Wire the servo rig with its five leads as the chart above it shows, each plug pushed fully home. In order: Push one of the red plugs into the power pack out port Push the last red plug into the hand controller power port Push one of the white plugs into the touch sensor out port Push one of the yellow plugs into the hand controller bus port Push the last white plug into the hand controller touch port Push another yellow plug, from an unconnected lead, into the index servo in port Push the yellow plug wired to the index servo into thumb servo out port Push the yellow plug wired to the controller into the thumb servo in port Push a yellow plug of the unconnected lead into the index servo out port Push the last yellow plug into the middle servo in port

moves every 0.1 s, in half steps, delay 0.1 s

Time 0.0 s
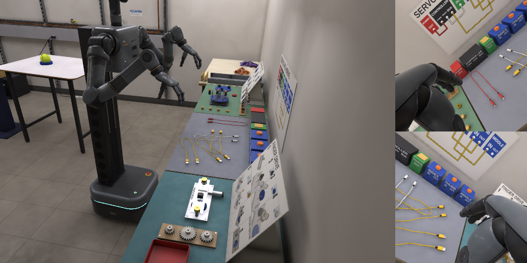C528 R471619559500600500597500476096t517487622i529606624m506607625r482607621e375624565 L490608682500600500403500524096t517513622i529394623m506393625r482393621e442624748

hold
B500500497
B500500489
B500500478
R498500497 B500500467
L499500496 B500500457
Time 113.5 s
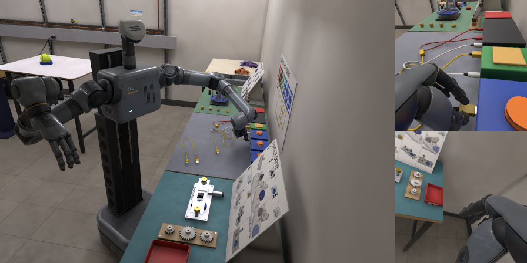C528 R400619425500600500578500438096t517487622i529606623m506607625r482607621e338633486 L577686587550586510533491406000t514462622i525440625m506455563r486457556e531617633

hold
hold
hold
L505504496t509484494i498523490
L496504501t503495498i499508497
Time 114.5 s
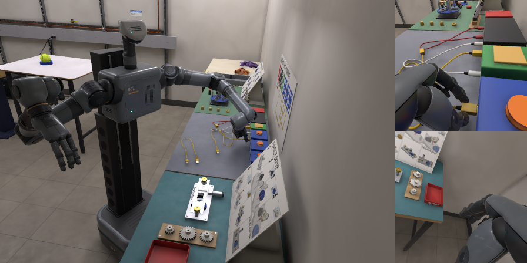C528 R401619425500600500578500438096t517487622i529606623m506607625r482607621e338633486 L576686587550586509533491406001t513463622i525436626m506455563r486457556e531617633

L478470501t502508500m500501505r500501505e502466509
L467466503501504502500t503507501i500499500m500500506r500501505e501460512
L454466499501512502500t503505501i500501500m500500506r500501505e496476521
L452472496500528500500m500500506r500501505
L454480495500542500500m500501505r500501504
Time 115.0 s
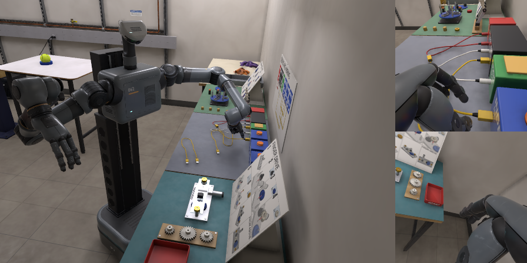C528 R401619425500600500578500438096t517487622i529606623m506607625r482607621e338633486 L567679587550586507529491405011t516472623i525433625m506456569r487458562e531610637

L458488494498550501500r500501503
L461490492498552501500m500500502
L464494492501552502500
L468496491498552501500
L470498490498552501500
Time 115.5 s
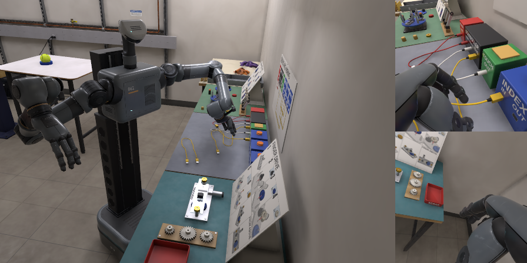C528 R401619425500600500578500438096t517487622i529606623m506607625r482607621e338632486 L555675584547586481479490403011t516473623i525434625m506456575r487460566e525601649

L470498490498552501500
L471500492498552501500
L473502491498552501500
L473502488500554500500
L473504488501552502500
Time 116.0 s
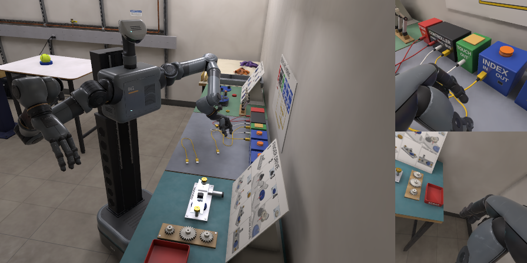C528 R401619425500600500578500438096t517487622i529606623m506607625r482607621e338632486 L548675581533586462439489422011t516473623i525434625m506456575r487460566e519595657

L472510486500552503500
L471514485498552501500
L471520485498548501500
L472526483498540501500
L479532486498526501500
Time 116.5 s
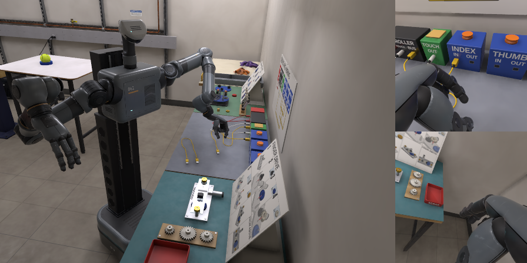C528 R401619425500600500578500438096t517487622i529606623m506607625r482607621e338632486 L538679576509586451408488463011t516473623i525434625m506456575r487460566e512589664

L486534491500512503500
L494522495501504502500
L499508498500502500500
hold
hold
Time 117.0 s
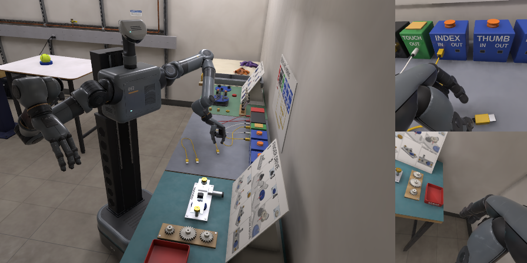C528 R401619425500600500578500438096t517487622i529606623m506607625r482607621e337633486 L536685574503586450405487472011t516473623i525434625m506456575r487460566e513591663

L500506493500496500500
L498514484500494500500
L498518481500492500500
L498520481500490500500
L498522484500490500500
